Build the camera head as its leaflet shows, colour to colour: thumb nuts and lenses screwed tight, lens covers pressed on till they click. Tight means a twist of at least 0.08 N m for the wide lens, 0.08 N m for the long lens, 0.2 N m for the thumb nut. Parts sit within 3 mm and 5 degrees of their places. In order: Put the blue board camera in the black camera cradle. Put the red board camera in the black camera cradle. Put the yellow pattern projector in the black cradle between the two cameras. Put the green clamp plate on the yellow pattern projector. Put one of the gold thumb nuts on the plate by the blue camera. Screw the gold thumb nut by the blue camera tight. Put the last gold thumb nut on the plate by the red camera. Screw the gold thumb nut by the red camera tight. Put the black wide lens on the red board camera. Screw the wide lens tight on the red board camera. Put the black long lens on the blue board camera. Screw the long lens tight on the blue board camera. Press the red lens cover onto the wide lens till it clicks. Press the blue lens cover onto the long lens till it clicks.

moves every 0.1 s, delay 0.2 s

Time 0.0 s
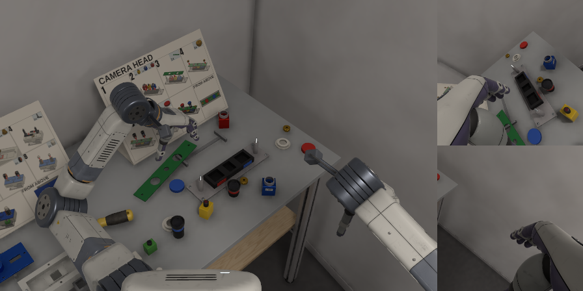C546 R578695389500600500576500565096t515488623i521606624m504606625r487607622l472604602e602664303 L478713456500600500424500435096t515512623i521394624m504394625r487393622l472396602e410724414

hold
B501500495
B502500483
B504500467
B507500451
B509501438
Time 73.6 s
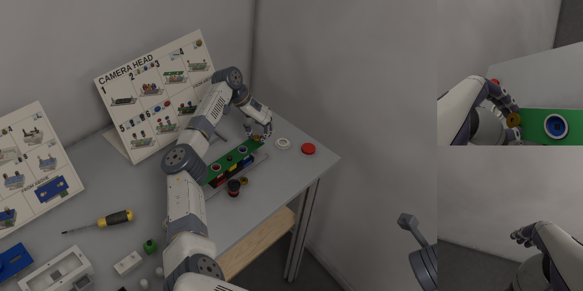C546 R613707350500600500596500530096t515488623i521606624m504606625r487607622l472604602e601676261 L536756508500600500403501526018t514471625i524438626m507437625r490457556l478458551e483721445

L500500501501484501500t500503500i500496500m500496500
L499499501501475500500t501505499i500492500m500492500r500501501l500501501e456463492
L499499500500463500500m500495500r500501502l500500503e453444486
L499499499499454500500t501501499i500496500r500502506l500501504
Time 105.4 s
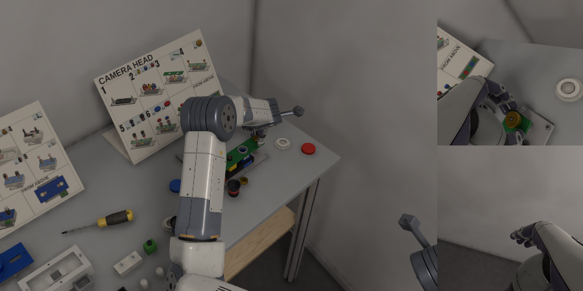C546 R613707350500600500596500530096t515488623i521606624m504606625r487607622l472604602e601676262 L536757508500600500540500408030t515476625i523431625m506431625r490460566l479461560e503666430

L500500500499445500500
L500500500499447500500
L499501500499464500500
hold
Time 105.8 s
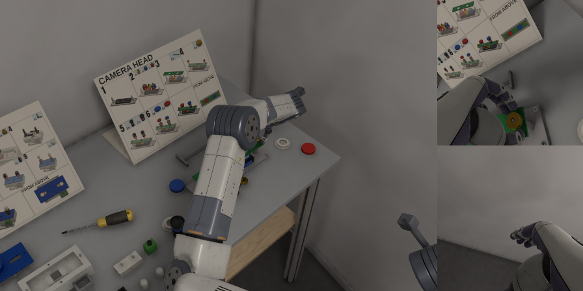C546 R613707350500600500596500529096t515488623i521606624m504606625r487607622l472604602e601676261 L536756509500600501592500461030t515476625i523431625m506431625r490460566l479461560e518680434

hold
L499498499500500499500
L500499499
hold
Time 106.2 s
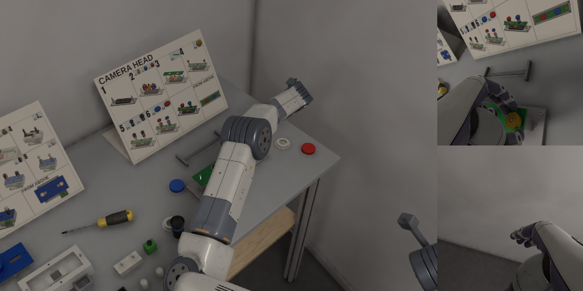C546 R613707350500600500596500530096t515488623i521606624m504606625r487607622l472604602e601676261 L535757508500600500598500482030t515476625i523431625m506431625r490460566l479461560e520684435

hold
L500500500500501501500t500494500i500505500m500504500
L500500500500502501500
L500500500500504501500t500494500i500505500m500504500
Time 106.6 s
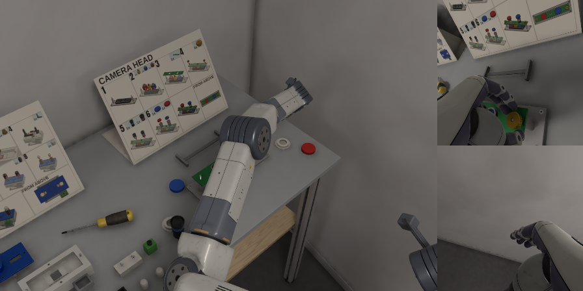C546 R613707350500600500596500530096t515488623i521606624m504606625r487607622l472604602e601676261 L535757508501600500598499483030t515476625i523431625m506431625r490460566l479461560e520684435

L500500500500505500500t500500499i500505500m500504500
L500500500500508500500i500505500m500504500
L499500500500512500500i500500499m500504501
L500500500500519500500t500496499i500502499m501500500
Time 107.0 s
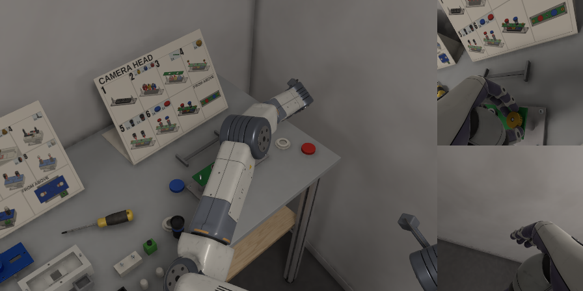C546 R613707350500600500596500530096t515488623i521606624m504606625r487607622l472604602e601676261 L536756508500600500597500477021t515472624i524437626m506436625r490460566l479461560e519682434

L501500500500527500500t500489498i499504499m500501499r500500498l500500498
L500500501500540500500t500488498i499506499m500502498r500500497
L500500501500551500500m500504498l501500497e458470492
L499500500500558500500r500500497l501499497
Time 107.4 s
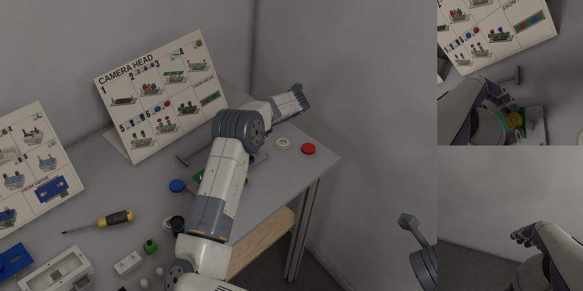C546 R613707350500600500596500530096t515488623i521606624m504606625r487607622l472604602e601676261 L536757508499600500586501449019t515471624i524437626m506437625r490460565l479461559e511673433

L499500500500559500500t501488497r500500497e445484495
L500500500500557499500t501487496i499506498m500505498r500500497l500500498
L500500500500554499500t501486496i499507498r500500497l500500498e442508501
L500500500500549500500l500500498
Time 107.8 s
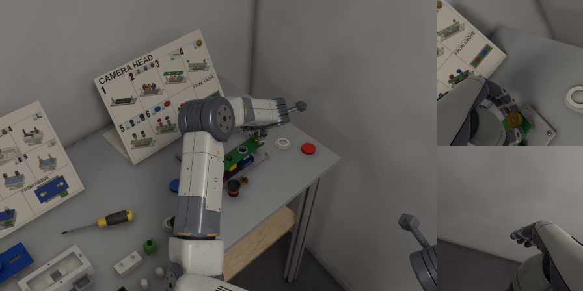C546 R613707350500600500596500530096t515488623i521606624m504606625r487607622l472604602e601676261 L535757508499600500524500403019t515471624i524438626m506437625r490460561l479460555e490667431

L499500500500543500500t501488497r500499497l500499498
L499500501500539500500t500491498i499506498m500504498l500499498
L499500501500538500500r500499498
L499500500500538500500r500499499l500499499
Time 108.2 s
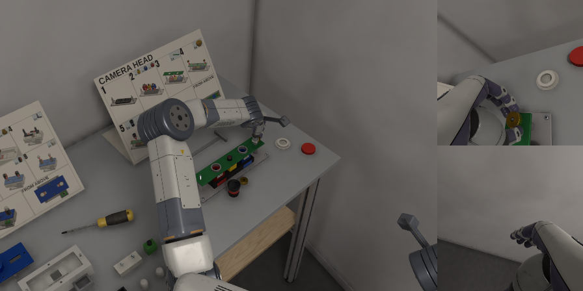C546 R613707350500600500596500530096t515488623i521606624m504606625r487607622l472604602e601676261 L535757508500600500460500408019t516471624i524437626m506437625r490459558l479460553e469677433

L500500500500539500500m500503499l500499499
L500500500500541500500
L500500500501545500500t496491497i499507498r499499499
L500500500501546500500t496489497i499507498m500505498
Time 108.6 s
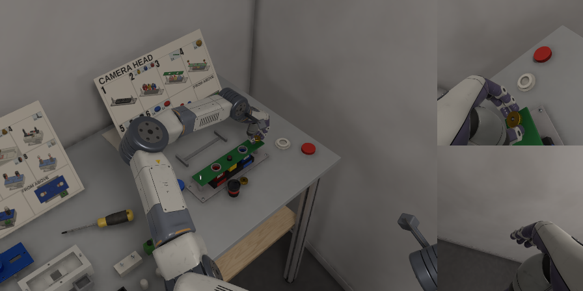C546 R613707350500600500596500530096t515488623i521606624m504606625r487607622l472604602e601676261 L535757508500600500419500441019t518471624i524437625m506437625r490458557l478458551e460696437

L501500500501544500500t496492498i499506499m500503499r500499499
L500499501500540500500t496490497i499507498m500504499
L499500501500536501500t496487496i499508498m500504498
L499502500500524501500t496486496m500505498
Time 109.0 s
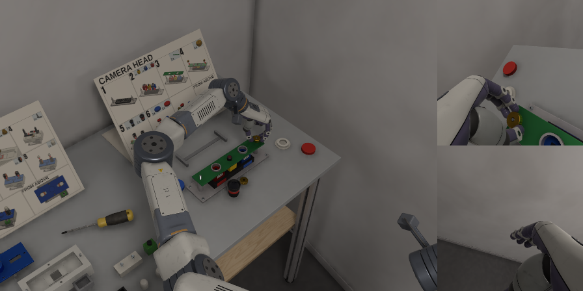C546 R613707350500600500596500530096t515488623i521606624m504606625r487607622l472604602e601676261 L536756508501600501400501498019t518471624i524438625m506437625r490457556l478458551e471713443

hold
Lm500503499
L499500500500500501500
hold
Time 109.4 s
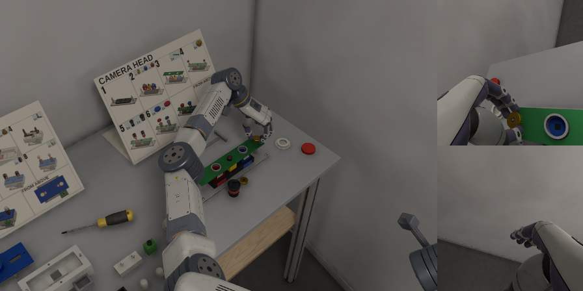C546 R613707350500600500596500530096t515488623i521606624m504606625r487607622l472604602e601676261 L536756508501600500403501525018t516471624i524438626m506438624r490457556l478458551e481720445

hold
hold
L499501500500498501500t499492498i499504499m500502499
L499501500500495501500t500499500i500501500m500501500
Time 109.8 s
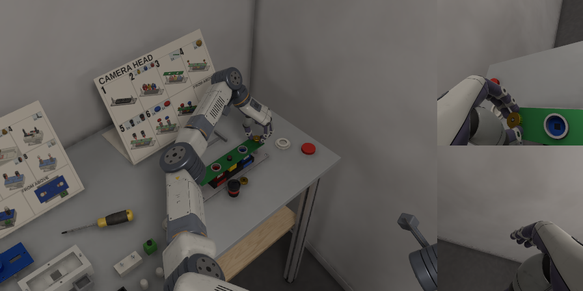C546 R613707350500600500596500530096t515488623i521606624m504606625r487607622l472604602e601676261 L536756508501600500403501526018t516471624i524438626m506438624r490457556l478458551e482720445

L499500501500488500500t500502500i500498500m500498500
L499500501501479500500t500504500i500496500m500496500
L500499500501467500500t500504500i500495500m500495500
L500499499500457500500m500497500
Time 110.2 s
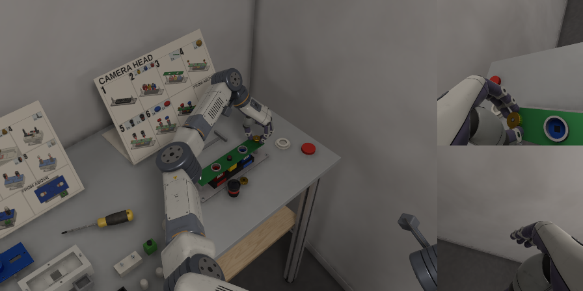C546 R613707350500600500596500530096t515488623i521606624m504606625r487607622l472604602e601676261 L536756509500600500401500515022t516473624i524436626m506437624r490457556l478458551e474716444

L500500499500453499500t500501500i500496500m500498500r500501502l500501501
L499501500500453499500i500498500r500501504l500502504e488444483
L499500501500455499500t499500500m500498501l500501503
L499499501501457500500r500501506l501501505
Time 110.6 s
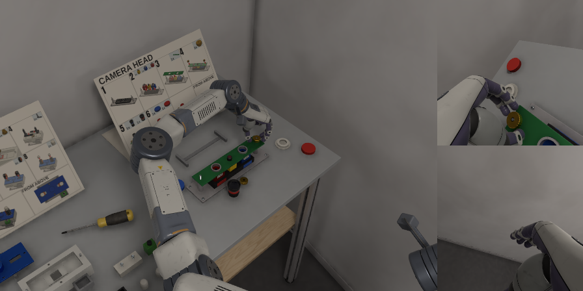C546 R613707350500600500596500530096t515488623i521606624m504606625r487607622l472604602e601676261 L536757508499600500409499459029t516476624i524431626m506433624r490458557l478459551e462694437

L502499499501464499500
L503499498501479499500r500501505l500500503
L502500499500492499500r500500502l500500502
Lr500500502l500500502
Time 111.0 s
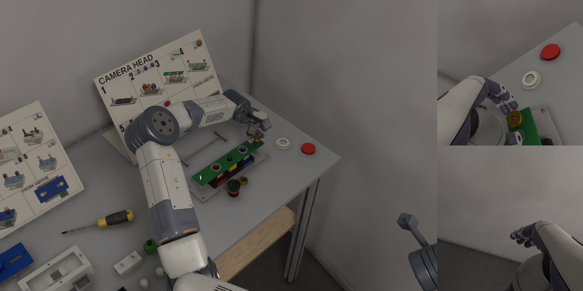C546 R613707350500600500596500530096t515488623i521606624m504606625r487607622l472604602e601676262 L535756508500600500443500418030t515476624i524431626m506431625r490459563l479460557e472674433

hold
hold
Ll501501501
hold
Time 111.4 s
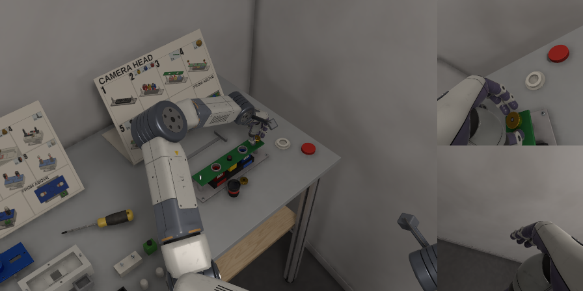C546 R613707350500600500596500530096t515488623i521606624m504606625r487607622l472604602e601676261 L535757508500600500446500416030t515476624i524431626m506431625r490459566l478460559e472674432

L500500499
hold
hold
hold
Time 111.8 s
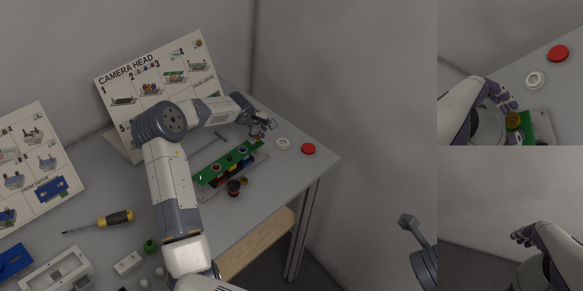C546 R613707350500600500596500530096t515488623i521606624m504606625r487607622l472604602e601676261 L536757508500600500446500416030t515476624i524431626m506431625r490459566l479461560e472674432

L500499499500501500500t500495500i499507500m500505500
L499499499500502500500
L499499499500504500500t500495500i500507500m500505500
L500500500500505500500t500495500i500502499m500500499
L500500500500508500500t500496500i500502499m500500499
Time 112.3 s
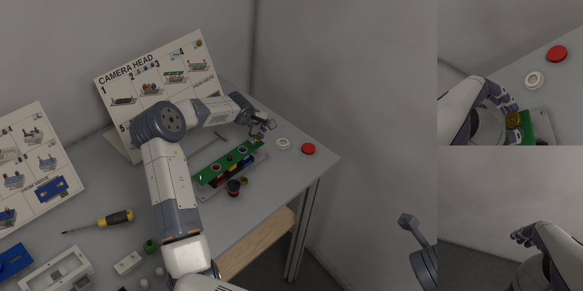C546 R613707350500600500596500530096t515488623i521606624m504606625r487607622l472604602e601676261 L535756508500600500443500418022t515471624i524435626m506434626r490459566l479461560e470674432

L499500500500512500500t500495498i499506498m500504498
L498500500500522500500t502482493i498514496m500511496r500500498l500500498
L499500501500532501500t503470487i497520493m499517493r500500497e481545511
L500500500500540500500t502467484i496523491m499518492l501500497
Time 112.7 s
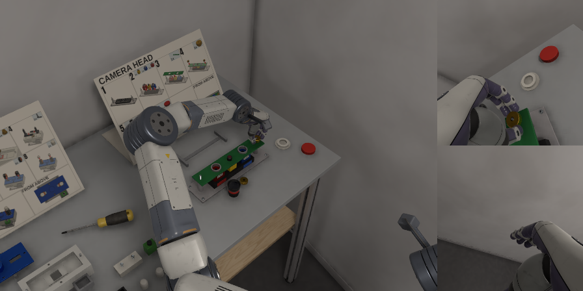C546 R613707350500600500596500530096t515488623i521606624m504606625r487607622l472604602e601676261 L535756508500600500430500429018t516469624i524436626m506435625r490459566l479461559e464683434

L500500500500541500500r500500497
L500499500500541500500t498468485i496520492m501516493r500500497l501499497
L500498502500540500500t496470486
L499498502500536500500t494471487i498519493m501514494r499500497l500500498
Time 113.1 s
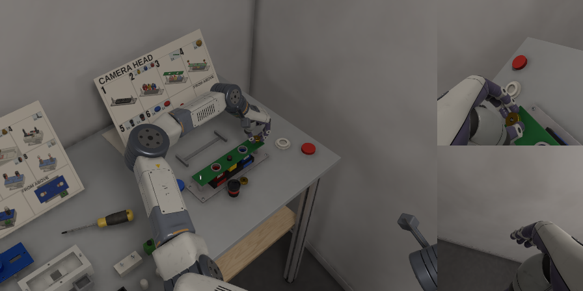C546 R613707350500600500596500530096t515488623i521606624m504606625r487607622l472604602e601676261 L535756508500600500403500476014t522467623i523438625m504438624r491460562l480461556e463702440

L498499502500531500500t491473488i498517494m500512495l500500498
L497500501501526501500t488476490i498514495m500510496r500499497l500500498
L498500502500516501500t486480491i498510496m500509496l500499498
L498500503500506501500t484484493i499508497m501508497r500499498
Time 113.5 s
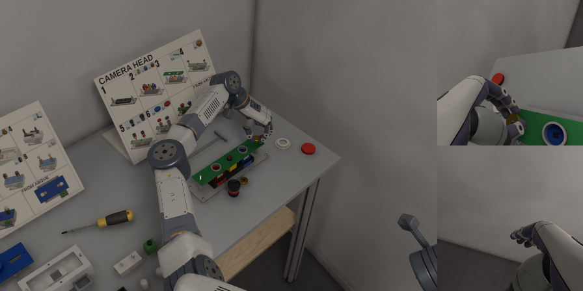C546 R613707350500600500596500529096t515488623i521606624m504606625r487607622l472604602e601676261 L536756508501600500402501520011t525465623i524441625m505438625r490460559l479460553e478720444

L498500503t484486494i499507497m501507497l500499499
Lt485487495i499506498m501507497r499499499l500499499
Lt488489496i499505498m500507497
L499500504501498501500t494495499i499502500m500504499
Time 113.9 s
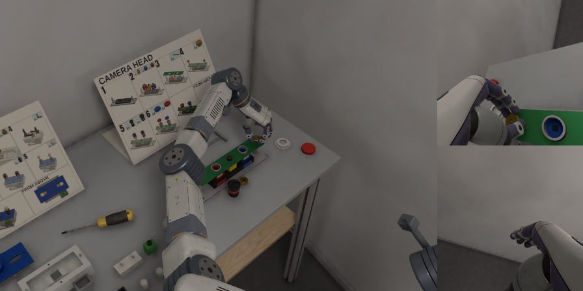C546 R613707350500600500596500530096t515488623i521606624m504606625r487607622l472604602e601676261 L535756507501600500403501526011t524465623i524442624m506437625r490458557l479459552e482721445

L500500504501496500500t501500500i500499500m499501500r501501500l500501501
L500500504501490500500t501502500i500497500m500498500
L499500503501482500500t500503500i500496500m500496500
L500499502501472501500t495507500i500491500m500493500r500501502l501500502
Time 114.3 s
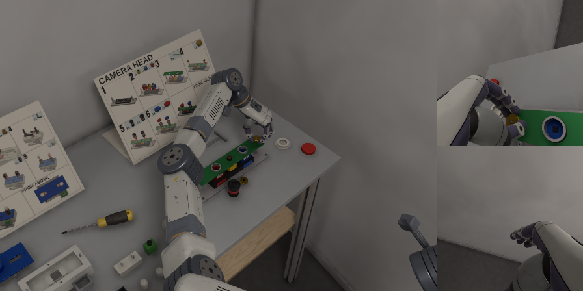C546 R613707350500600500596500530096t515488623i521606624m504606625r487607622l472604602e601676261 L536756508501600500402501521014t526467623i524440625m506436625r491459557l478460552e479720444

L500499501500462501500t491508501i500491500m500496500r499501506l500500503e462438485
L500500500500454500500t489507501i499492500l500501503
L499501500500451499500t494503501i499498501r500500503l500500502
L498501500500452499500t497500500r500500502l500500502e498442482
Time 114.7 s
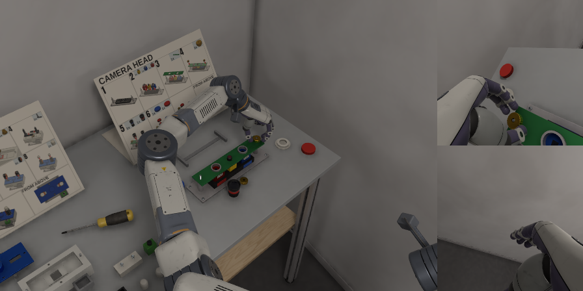C546 R613707350500600500596500530096t515488623i521606624m504606625r487607622l472604602e601676261 L536756508499600500403499474030t518475624i524430625m506430625r490460562l478460555e464699440

L499500500501455499500i500502500r500500502
L501499499501459499500r500500502l500500502
L503500499501473499500r500500502
L502500499500487500500r500500502l501500502
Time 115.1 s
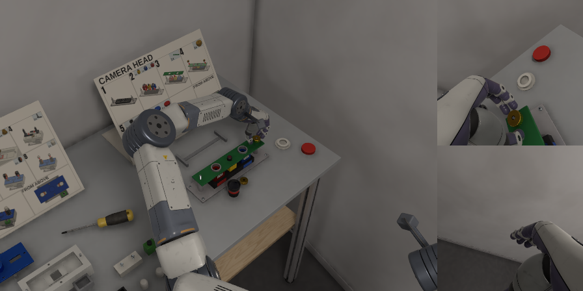C546 R613707350500600500596500530096t515488623i521606624m504606625r487607622l472604602e601676262 L535756508499600500437500423030t515476624i524431625m506430625r490460564l478460557e469677433

hold
hold
Ll500501501
hold
